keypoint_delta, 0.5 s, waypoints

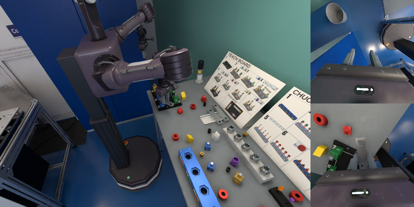R -1 603 700, 0 100 0, -69 0 -72, 27. L -159 565 1326, -1 100 0, -22 0 -98, 46. Base. Camera 707, -7 66 75, 99 11 0

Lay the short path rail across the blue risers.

R464497583488501471514501527 L500500501 B500500500
